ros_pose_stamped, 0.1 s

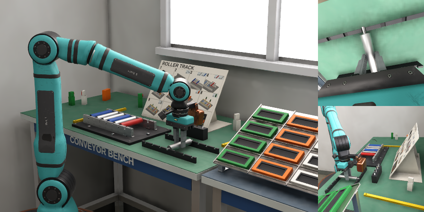R 496 -285 847, 0 0 -100, -29 96 0, 24. Base. Camera -496 -1936 1508, 46 85 -25, 88 -48 -1
pose: {position: {x: 0.4955, y: -0.2852, z: 0.8466}, orientation: {x: -0.146, y: 0.989, z: 0.000, w: 0.001}}
gripper: {position: 0.0241}
base: {forward: 0.0000, left: 0.0000, turn_left: 0.000}

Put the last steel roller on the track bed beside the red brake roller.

pose: {position: {x: 0.4950, y: -0.2840, z: 0.8514}, orientation: {x: -0.146, y: 0.989, z: 0.000, w: 0.001}}
gripper: {position: 0.0000}
